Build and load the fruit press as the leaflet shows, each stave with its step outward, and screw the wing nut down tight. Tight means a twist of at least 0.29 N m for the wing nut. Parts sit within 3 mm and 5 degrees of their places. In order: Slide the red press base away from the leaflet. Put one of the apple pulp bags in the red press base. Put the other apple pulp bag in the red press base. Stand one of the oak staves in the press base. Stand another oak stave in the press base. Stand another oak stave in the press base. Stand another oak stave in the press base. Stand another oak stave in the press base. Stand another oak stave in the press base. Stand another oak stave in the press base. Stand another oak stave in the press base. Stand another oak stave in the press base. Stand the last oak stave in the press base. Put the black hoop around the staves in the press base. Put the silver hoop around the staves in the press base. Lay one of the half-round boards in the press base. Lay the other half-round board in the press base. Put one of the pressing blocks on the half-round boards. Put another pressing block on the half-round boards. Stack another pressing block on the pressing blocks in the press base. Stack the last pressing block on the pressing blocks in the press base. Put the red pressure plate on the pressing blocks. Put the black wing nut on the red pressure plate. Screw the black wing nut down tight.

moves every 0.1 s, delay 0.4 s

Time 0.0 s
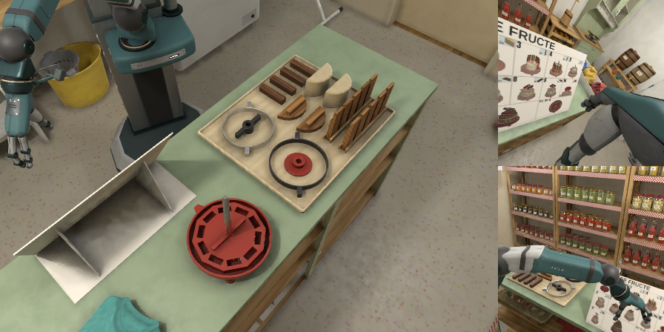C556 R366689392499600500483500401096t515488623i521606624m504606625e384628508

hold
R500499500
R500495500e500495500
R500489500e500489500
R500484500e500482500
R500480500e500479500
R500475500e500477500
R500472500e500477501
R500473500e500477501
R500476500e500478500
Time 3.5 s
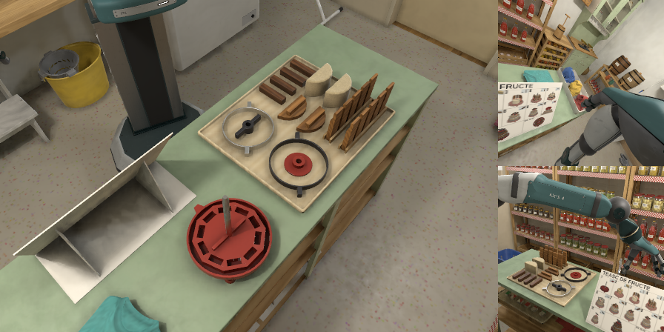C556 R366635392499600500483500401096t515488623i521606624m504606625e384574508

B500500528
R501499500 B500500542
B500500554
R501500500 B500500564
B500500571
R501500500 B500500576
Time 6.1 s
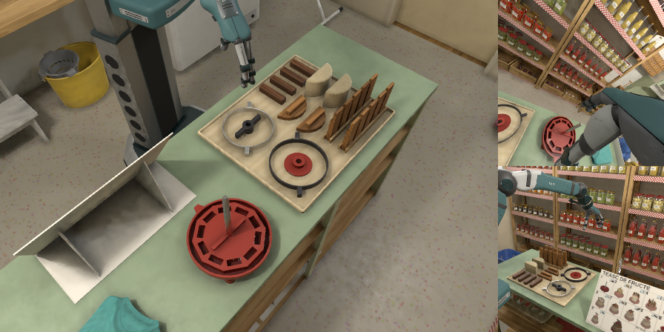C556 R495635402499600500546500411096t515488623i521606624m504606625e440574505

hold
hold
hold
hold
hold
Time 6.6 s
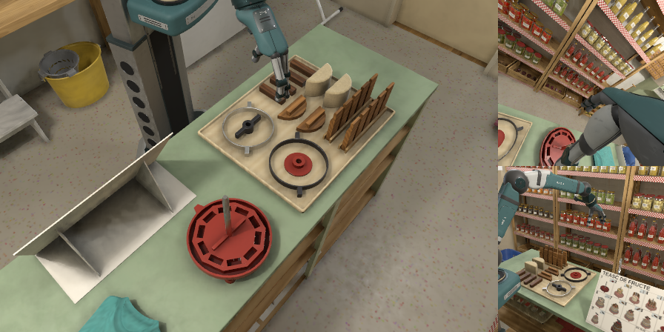C556 R505635396499600500545500411096t515488623i521606624m504606625e450574499

hold
hold
hold
hold
R499507499498498501500
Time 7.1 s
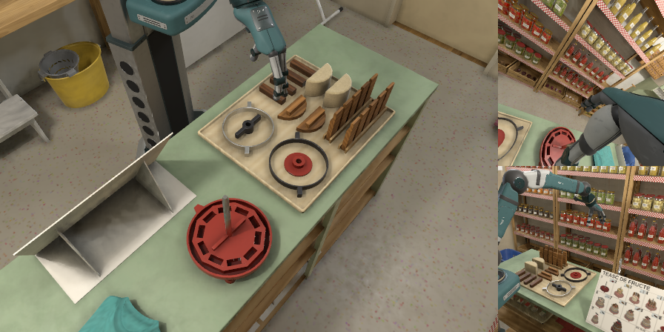C556 R505635396499600500545500411096t515488623i521606624m504606625e450574500

R499516497496495502500
R498529494492491505500
R497541493489487507500t500501500
R495554493486484509500t500506502i500496501m500498500
R493563493483482511500t500504501m500495500
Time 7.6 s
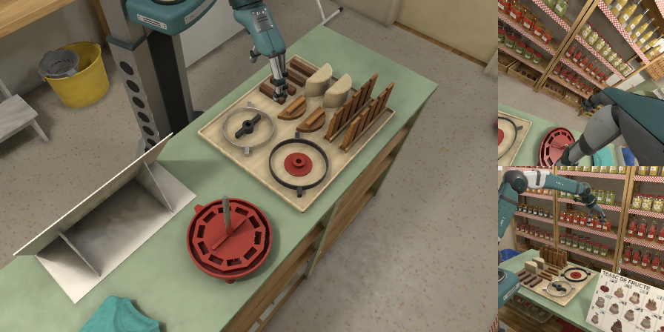C556 R505638396498600497548498412096t515488623i521606624m504606625e450574499

R492568493482482512500t500507501i500493501m500495500
R491569492481482513500t500511500i500489500m500490500
R491568490481483514500t500511500i500488500m500488500
R491567489481484515500t500510500i500490500m500488500
R490567487481486515500t500509500i500496500m500488500
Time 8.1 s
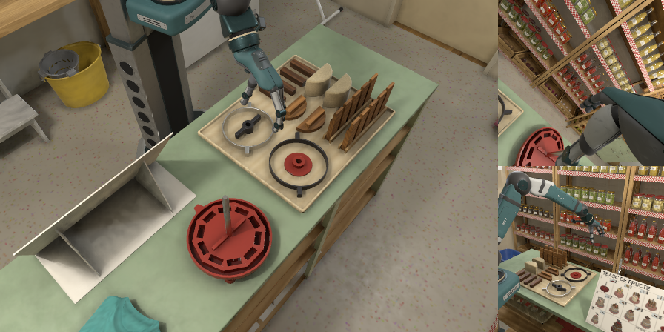C556 R502666391486594470572489431093t515494625i521600625m504602625e452577494

R489568485481487515500t500505500i500496500m500495500
R488565482482489515500t500504500i500496500m500495500
R487560479484492514500i500496500
R487547475488495510500t500509500i500495500m500496500
R488533473492499506500t500501500i500499500m500499500
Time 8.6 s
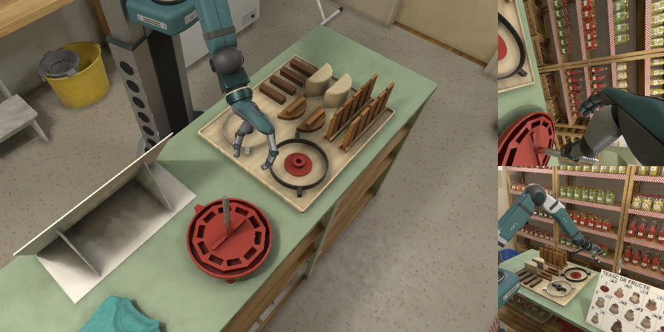C556 R497700383476573436590492457062t515509625i521587626m504585625e459592477

R489518474496501503500t500510499i500493499m500496499
R490510477499502501500t500497500i500501500m500501500
R491506480500502500500
R492506485500502500500t500494500
R496504492
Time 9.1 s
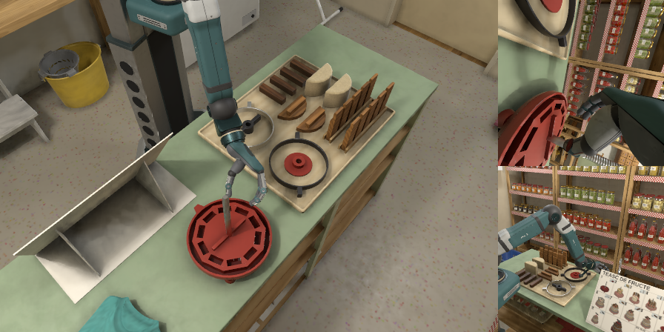C556 R490721371470556422593500464051t515515625i521580625m504581625e461613463

R499501497
hold
hold
R496502495500501500500t500501500i500499500m500499500
R493505488500502500500t500502500i500499500
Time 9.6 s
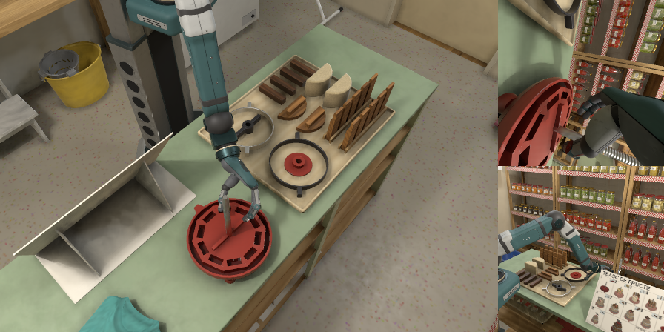C556 R487723364468555423592500462056t515511624i521582626m504582625e459618460

R489508482500503500500t500506500i500497500m500498500
R488510479500503500500t500504500i500496500m500496500
R489510479500503500500t501512498i500492499m500495499
R491509482t500503500i500495500m500496500
R493506486500502500500t500504500i500496500m500498500
R495504489t501515497i500489498m500493499
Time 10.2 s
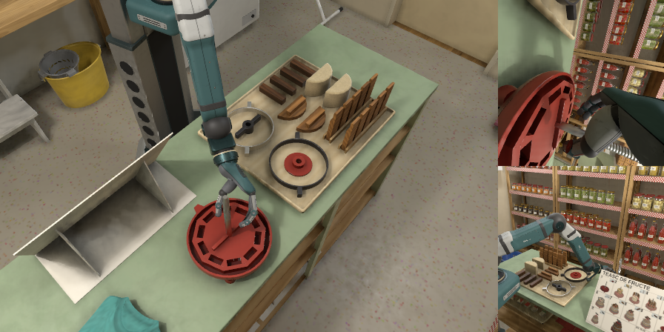C556 R483726359466556424591500459051t515515624i521580626m504581625e458623457

R497502494t500504500i500496500m500498500
Rt499495501i500503501
R500500500
Rt500502500i500495500m500496500
Rt500505500i500494499
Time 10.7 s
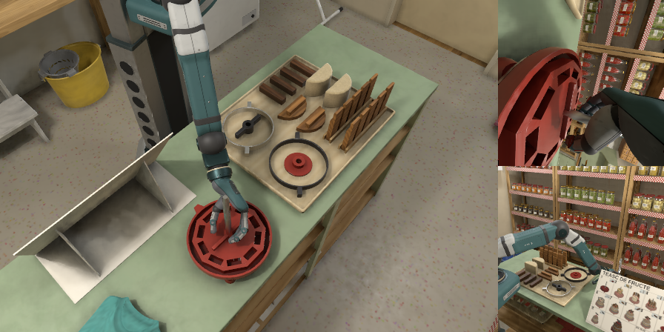C556 R479729351463556425590500456028t516528623i521568624m504573625e456629455

Ri500493499m500495500
Rt500504500i500495500m500496500
Rm500496500
Rt500504500i500496500m500496500
Rt500504500i500495500m500496500
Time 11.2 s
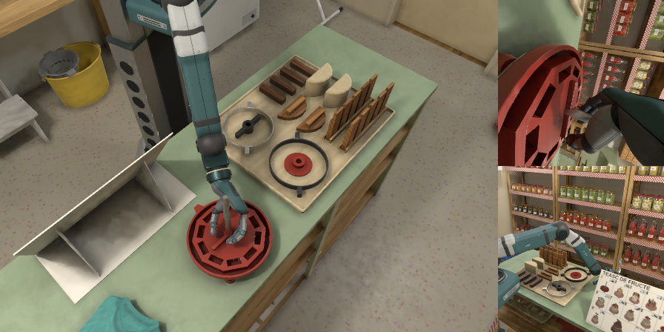C556 R479729351463556425590500456028t515526624i521567625m504570625e456629455

Ri500495500m500496500
Rt500504500i500495500m500496500
Rt500504500i500495500m500496500
Rt500504500i500499500m500496500
Rt500504500i500500499m500496500
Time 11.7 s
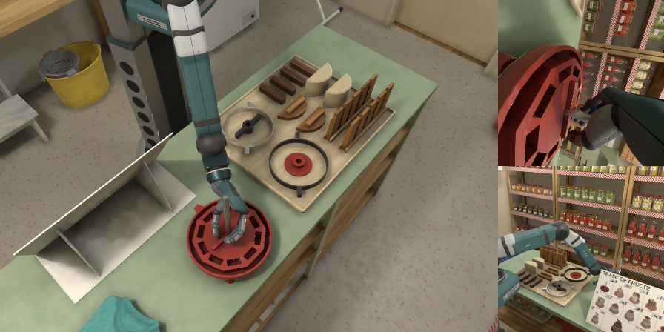C556 R479729351463556425590500456017t515531624i521560625m504564625e456629455

Rt500504500i500500499m500495500
Rt499504500m500495500
Rt499504500i500501500m500495500
Rt500504500m500495500
Rt500503499i500498500m500499500
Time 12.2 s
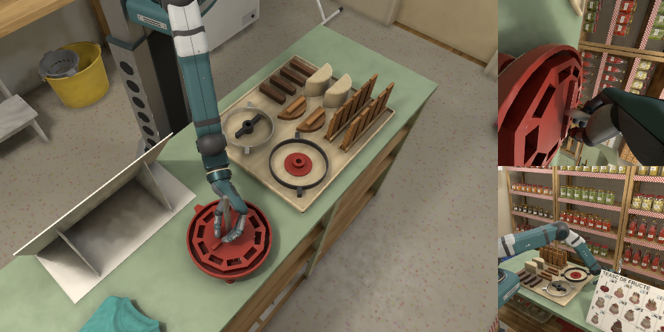C556 R479729351463556425590500456007t516536624i521558625m504558625e456629455

Rt502516493i499488496m500495497
R500500501t504529485i499479491m500491494
R500500505t505535478i498474487m501487493
R501501511t505531480
R503502521500499500500t504522485m501495497
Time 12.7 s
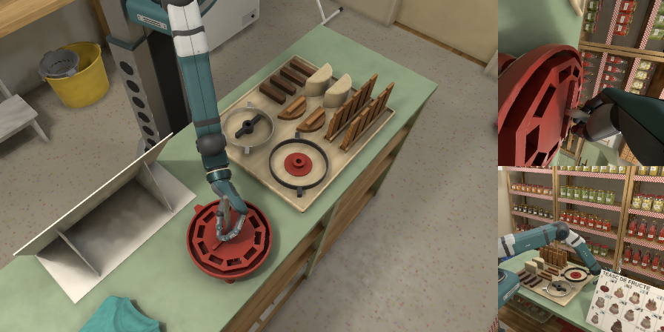C556 R479729351463556425590500456000t515543624i521558625m504552625e456629455

R505501528500498500500t506520487i496474486m501498499
R506500534t506522485i497474487
R507500536501497501500
R508501537501497501500
R508501536501497501500
